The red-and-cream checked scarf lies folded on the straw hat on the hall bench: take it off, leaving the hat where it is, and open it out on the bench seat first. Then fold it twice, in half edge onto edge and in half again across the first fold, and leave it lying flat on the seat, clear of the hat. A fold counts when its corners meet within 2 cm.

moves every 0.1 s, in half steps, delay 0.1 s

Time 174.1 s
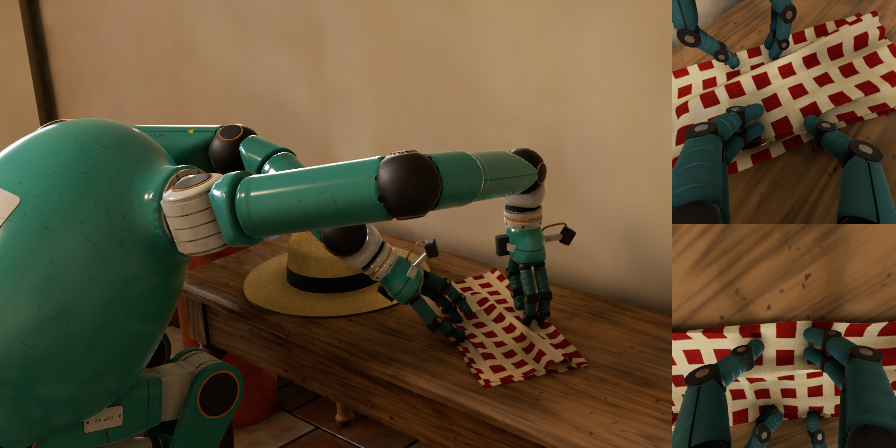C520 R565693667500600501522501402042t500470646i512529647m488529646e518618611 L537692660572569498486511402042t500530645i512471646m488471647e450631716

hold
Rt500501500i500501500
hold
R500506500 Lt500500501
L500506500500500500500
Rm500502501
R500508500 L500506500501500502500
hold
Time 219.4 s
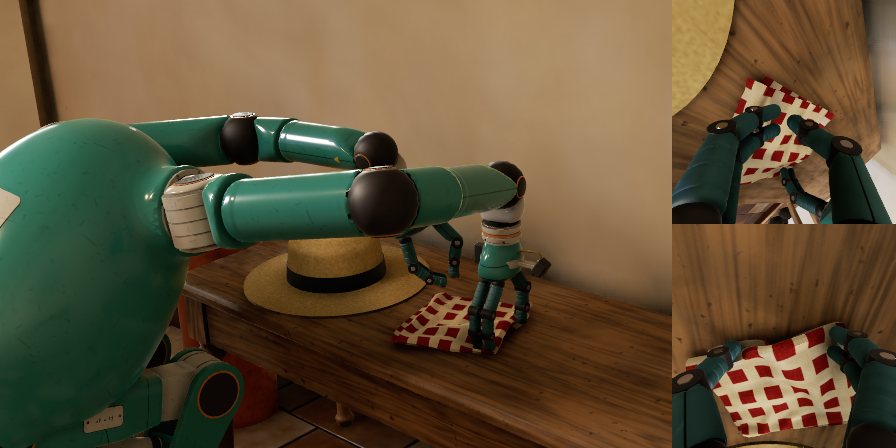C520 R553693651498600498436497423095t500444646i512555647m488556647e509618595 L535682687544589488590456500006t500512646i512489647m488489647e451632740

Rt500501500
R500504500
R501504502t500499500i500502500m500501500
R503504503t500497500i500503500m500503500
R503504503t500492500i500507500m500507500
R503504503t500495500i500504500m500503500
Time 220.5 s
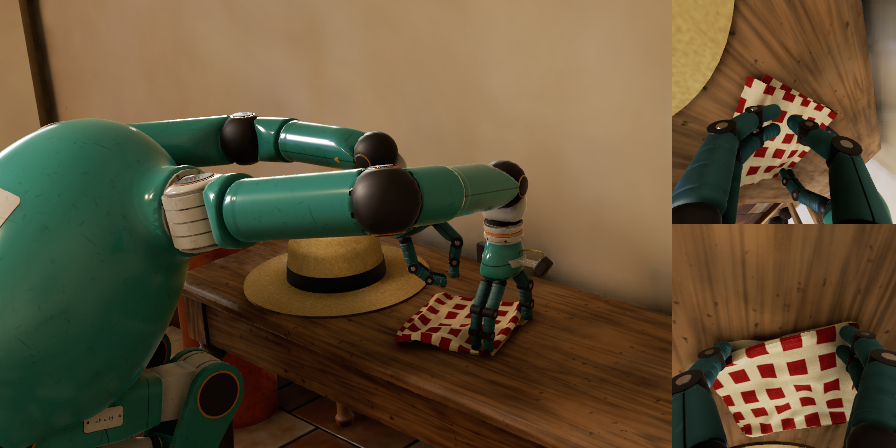C520 R554693652498600498436497423119t500431645i512568646m488567647e510618597 L535682687544589488590456500006t500512646i512489647m488489647e451632740

R503502503t500494499i500505500
R504502505t500494500i500506500m500508499
R502500505t500499501i500501500
R502500504t500501502i500499501m500502500
Rt500503501m500497501
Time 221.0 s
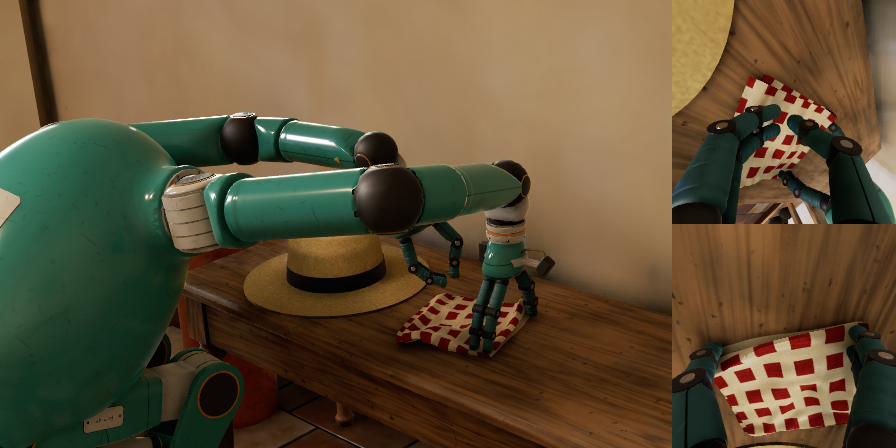C520 R555693653498600498436497423126t500424644i512575646m488577645e511618598 L535682687543589488590456500006t500512646i512489647m488489647e451632740

Rt500503501i500498501m500495501
Rt500505502i500496501m500495502
Rt500508503i500493502m500494503
Rt500509503i500492502m500493503
Rt500507502i500495502m500495502
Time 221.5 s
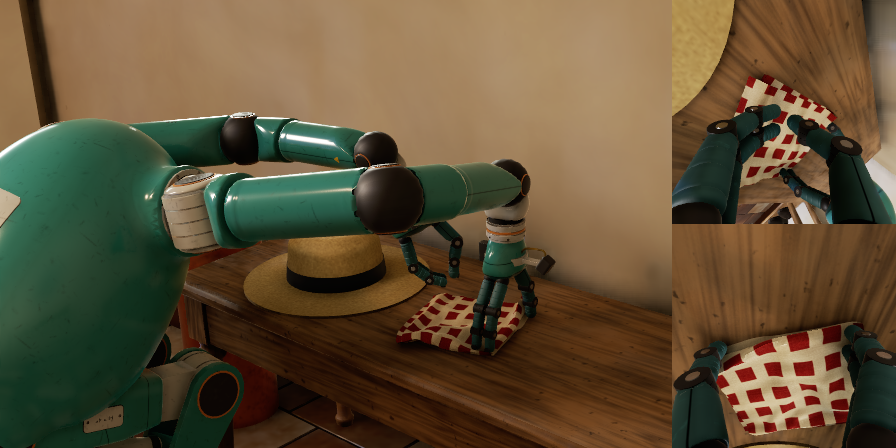C520 R555693654498600498436497423126t500429646i512571647m488572647e511618598 L535682687544589488590456500006t500512646i512489647m488489647e451632740

hold
Rt500502500i500499500m500499500
Rt500500499i500500499
R502496499t500499499i500501499m500501499
R503488497m500500499
R504468494
R509442490
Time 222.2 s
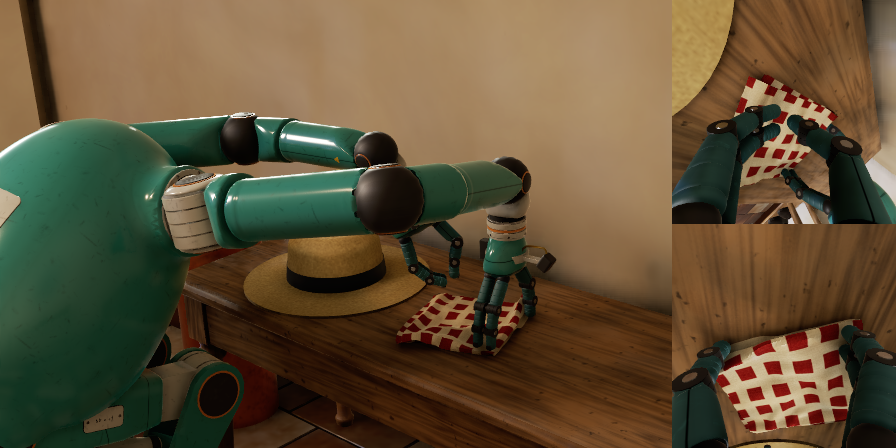C520 R555691653498600498436497423121t500432646i512569647m488569647e510618597 L535682687543589488590456500006t500512646i512489647m488489647e451632740

R509444490t500495499i500503499m500503499
R504470494
hold
Rt500499500i500501500
R500500500t500502500i500498500m500498500
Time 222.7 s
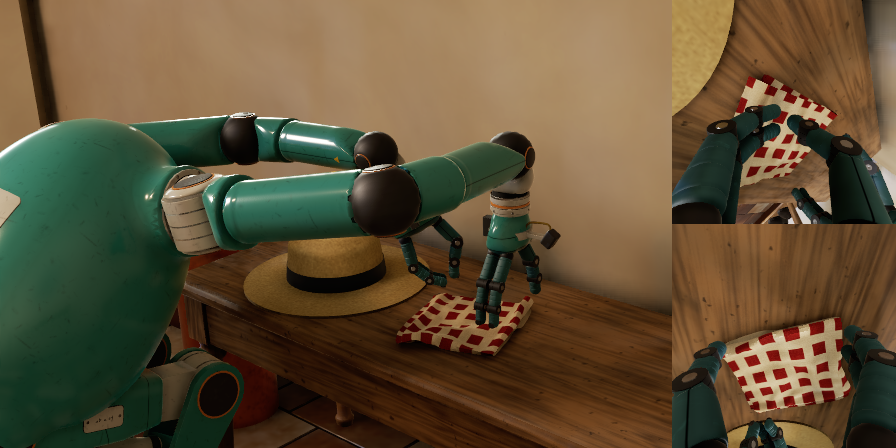C520 R557682651498600498436497423126t500427645i512572646m488572647e510618596 L535682687543589488590456500006t500512646i512489647m488489647e451632740

R497498508502490499500t500512500i500489500m500490500 L495488504
R495498518502476499500t500512500i500488500m500488500 L488472512
R491498524501468497500t500510500i500489500m500489500 L484462518
R492498526503466497500t500507500i500489500m500489500 L483464516
R492498526504466498500t500505500i500488500m500488500 L480468515
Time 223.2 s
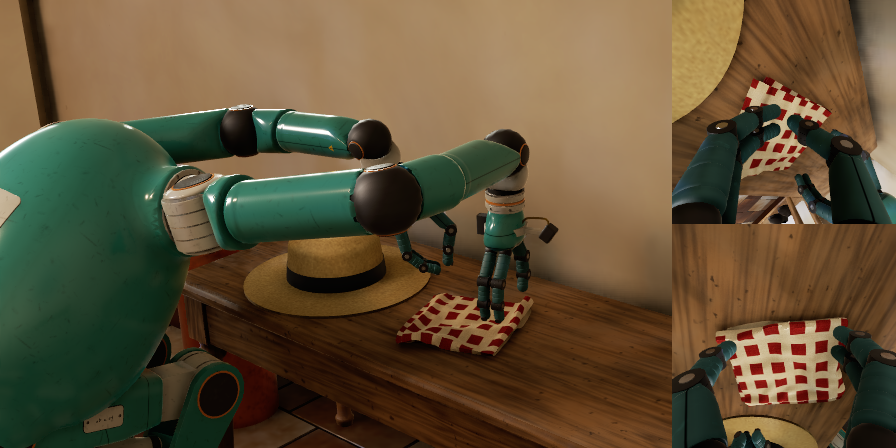C520 R555682655499600499451499413102t500440646i512559647m488559647e510618597 L532676690544589488590456500006t500512646i512489647m488489647e451630744

R492500527502466499500t500505500i500488500m500488500 L476476515
R491502528500464500500t500506500i500488500m500488500 L474480511
R491502528500464500500t500507500i500488500m500488500 L474484510
R491502528500466500500t500508500i500488500m500488500 L473484512
R491502528500466500500t500509500i500488500m500488500 L473484512
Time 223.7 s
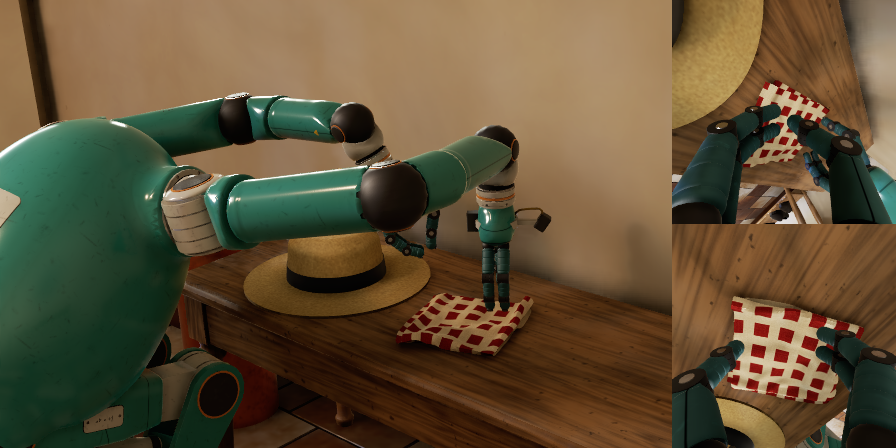C520 R553682664500600500485500401072t500450646i512539647m488539647e513618601 L525670693544589488590456500006t500512646i512489647m488489647e449626754

R491500528500466500500t500509500i500489500m500489500 L472484510
R491500528500466500500t500509500i500495500m500495500 L470486511
R491502528500466500500t500510500i500496500m500495500 L471486513
R491502528500464500500t500512500 L473484512
R491502530500464500500t500501500m500498500 L472484510
